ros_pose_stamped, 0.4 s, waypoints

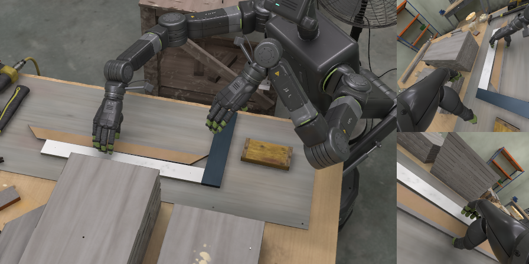R 776 -83 829, 18 18 -97, 68 68 26, 66, tips 15 6 124, 21 87 126, 4 87 126, -13 88 121, -28 90 109. L 532 166 1045, 0 0 -100, -100 0 0, 96, tips 15 12 123, 21 -106 124, 4 -106 125, -13 -107 122, -28 -104 102. Camera 1246 1077 2299, -37 -54 -75, -84 54 2
right_pose: {position: {x: 0.7762, y: -0.0833, z: 0.8291}, orientation: {x: 0.380, y: 0.916, z: 0.119, w: 0.048}}
right_gripper: {position: 0.0658}
right_thumb: {thumb_x: 0.0148, thumb_y: 0.0064, thumb_z: 0.1242}
right_index: {index_x: 0.0215, index_y: 0.0869, index_z: 0.1255}
right_middle: {middle_x: 0.0042, middle_y: 0.0874, middle_z: 0.1255}
right_ring: {ring_x: -0.0127, ring_y: 0.0878, ring_z: 0.1212}
right_little: {little_x: -0.0278, little_y: 0.0899, little_z: 0.1090}
left_pose: {position: {x: 0.5320, y: 0.1657, z: 1.0454}, orientation: {x: 0.707, y: -0.707, z: -0.001, w: 0.001}}
left_gripper: {position: 0.0960}
left_thumb: {thumb_x: 0.0150, thumb_y: 0.0120, thumb_z: 0.1231}
left_index: {index_x: 0.0211, index_y: -0.1057, index_z: 0.1242}
left_middle: {middle_x: 0.0040, middle_y: -0.1062, middle_z: 0.1253}
left_ring: {ring_x: -0.0126, ring_y: -0.1069, ring_z: 0.1215}
left_little: {little_x: -0.0281, little_y: -0.1044, little_z: 0.1022}

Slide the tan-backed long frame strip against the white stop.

right_pose: {position: {x: 0.7797, y: -0.0800, z: 0.8288}, orientation: {x: 0.379, y: 0.916, z: 0.121, w: 0.049}}
right_gripper: {position: 0.0639}
right_thumb: {thumb_x: 0.0149, thumb_y: 0.0083, thumb_z: 0.1243}
right_index: {index_x: 0.0214, index_y: 0.0871, index_z: 0.1255}
right_middle: {middle_x: 0.0043, middle_y: 0.0873, middle_z: 0.1255}
right_ring: {ring_x: -0.0127, ring_y: 0.0879, ring_z: 0.1211}
right_little: {little_x: -0.0277, little_y: 0.0903, little_z: 0.1091}
left_pose: {position: {x: 0.5322, y: 0.1657, z: 1.0453}, orientation: {x: 0.707, y: -0.707, z: -0.001, w: 0.001}}
